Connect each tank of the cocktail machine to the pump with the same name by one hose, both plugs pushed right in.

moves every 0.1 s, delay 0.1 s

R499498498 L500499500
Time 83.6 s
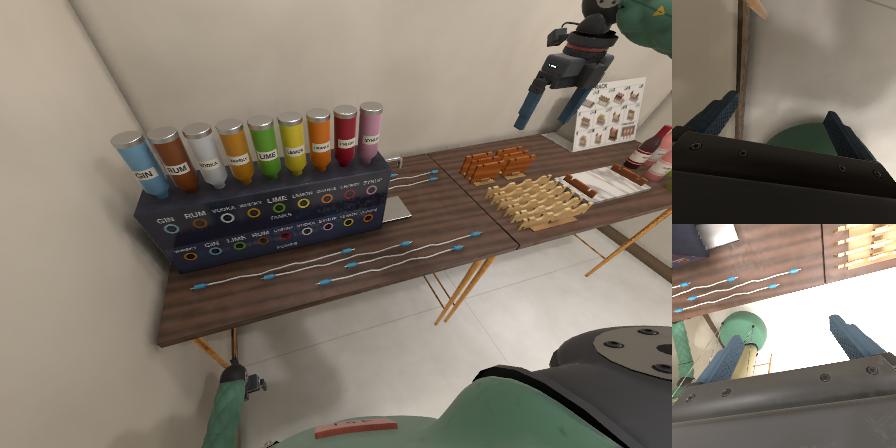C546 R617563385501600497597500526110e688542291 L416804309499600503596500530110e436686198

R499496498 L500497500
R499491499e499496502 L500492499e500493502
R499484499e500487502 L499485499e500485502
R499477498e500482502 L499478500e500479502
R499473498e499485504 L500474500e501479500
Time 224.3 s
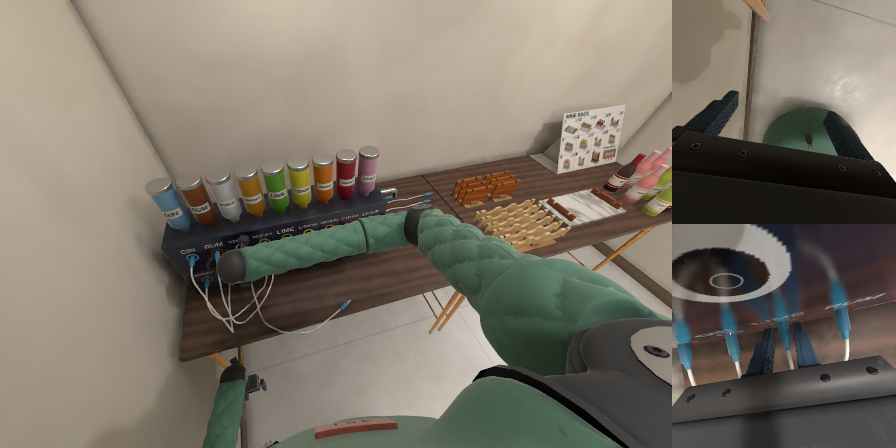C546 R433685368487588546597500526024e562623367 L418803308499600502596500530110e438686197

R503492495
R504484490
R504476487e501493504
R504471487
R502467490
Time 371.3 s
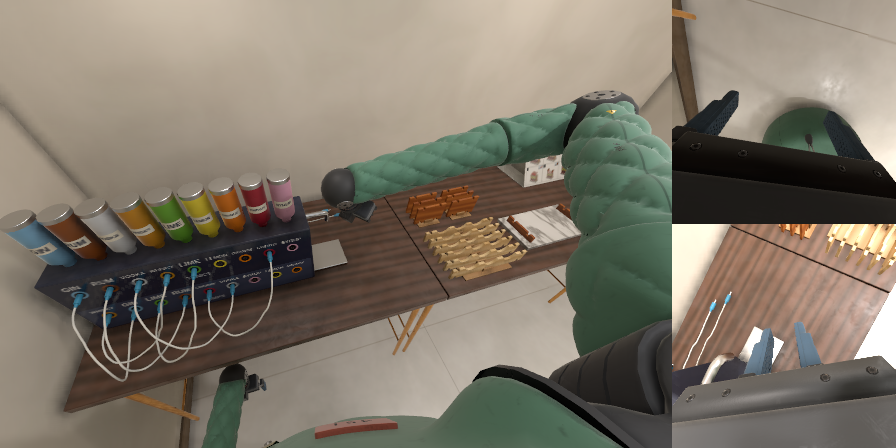C546 R521635388531585543580501440028e627555369 L417802308499600502596501530110e437686196

R518504542499512501500
R516506546500512501500e500501500
R514507548500511501500
R511509548500511500500
R507512546500511500500e484508509
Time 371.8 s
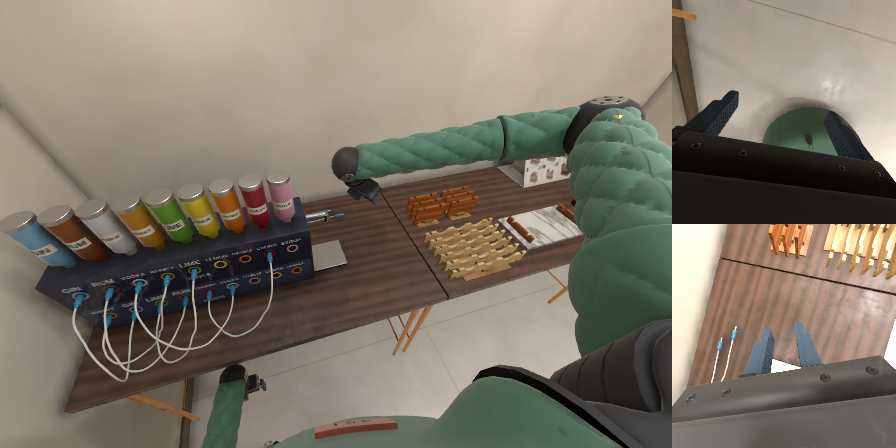C546 R530640413538586534565501424028e629557367 L417803308499600502596501530110e437686196

R503513544500512501500
R500513541500512501500
R495514535500510501500e473511513
R490515532500509501500
R483519528500508501500
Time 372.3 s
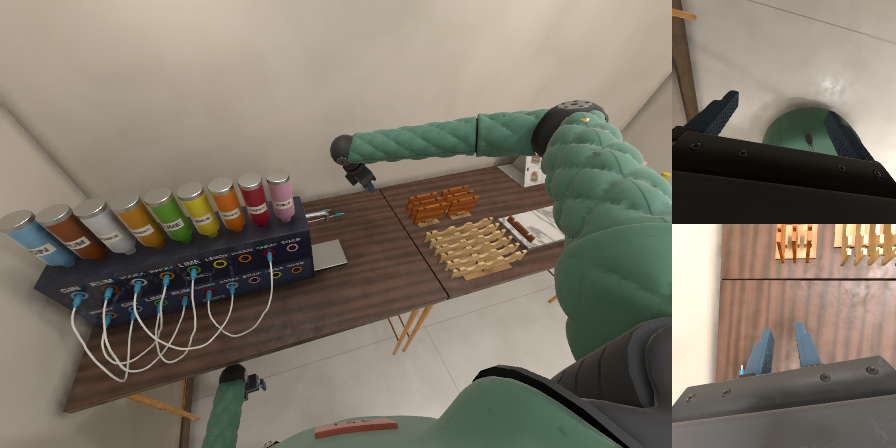C546 R530647436543587524548501412028e620561371 L417802307499600502596501530110e437686195

R477524525500508501500
R472528524501507500500
R471531522501507500500
R468535518500507501500
R469536514500507501500
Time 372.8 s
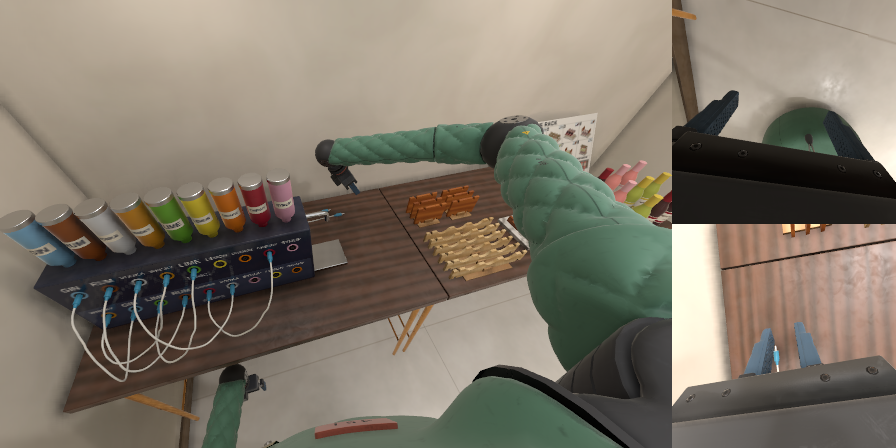C546 R518662451545588517534501406028e600571378 L417802307499600502596501530110e438686195

R472536509501506500500
R476535506501505500500
R478538502e459527500
R480538500
R484532498
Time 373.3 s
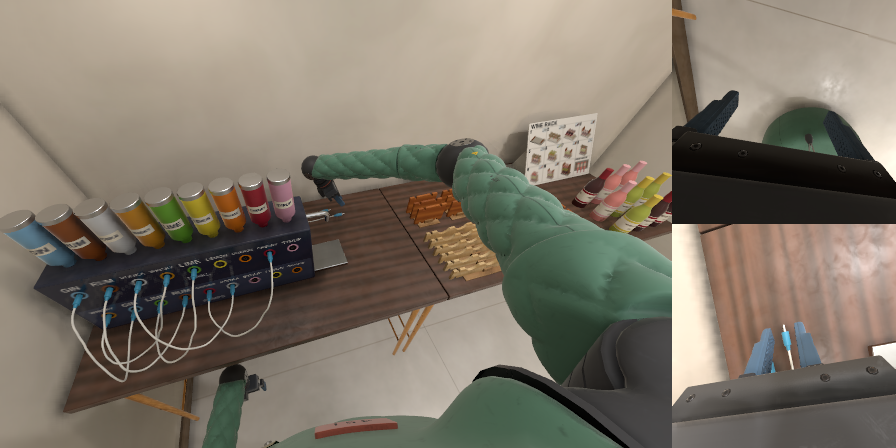C546 R505683456546588513526500403028e580585380 L417802307499600502596501530110e438686195

R489522498
R494511498
hold
hold
hold
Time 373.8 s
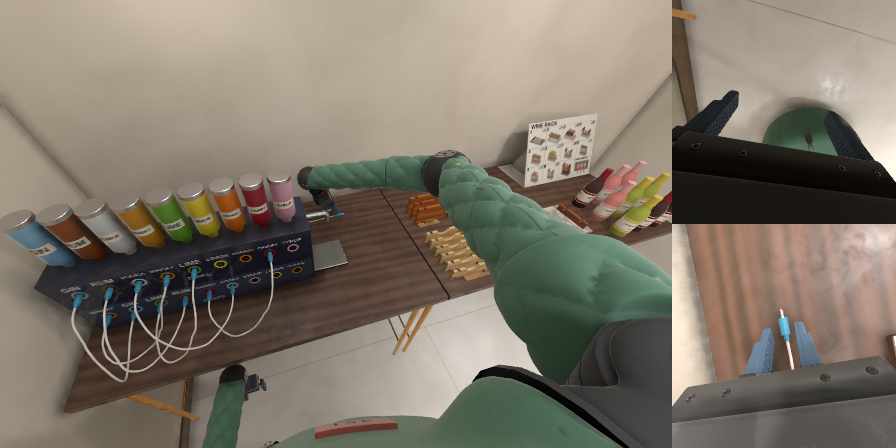C546 R501692455546588513526501403028e572592379 L418802307499600502596500530110e438686195

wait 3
R499498499
hold
hold
R500498498
hold
R501499499
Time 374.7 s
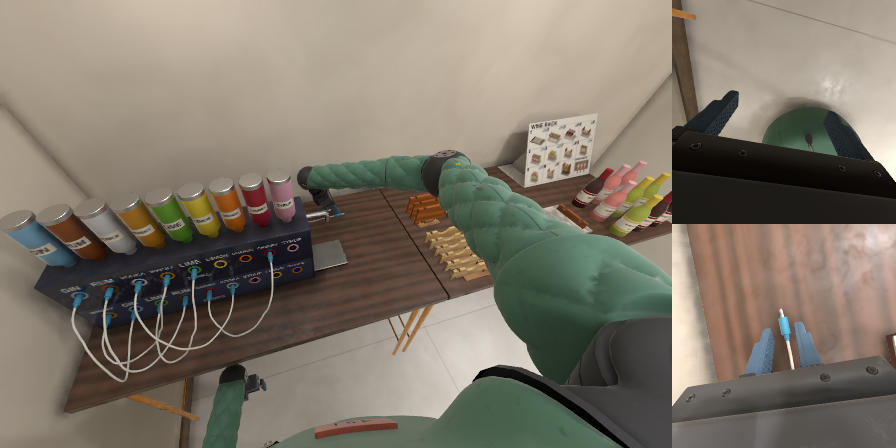C546 R501692455546588513526501403028e572592379 L418802307499600502596500530110e438686195

R502501500
R503502500500501500500
R502503500
R502503500
R502503499e491503500
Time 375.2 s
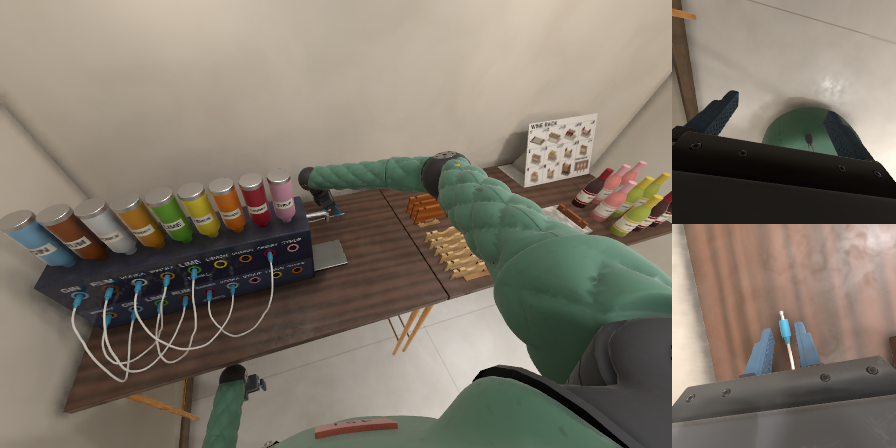C546 R502693456546588513525501403028e572593379 L417802307499600502596500530110e438686195

R503503499
R502503500
R502503500500501500500
R501503499
R501504499
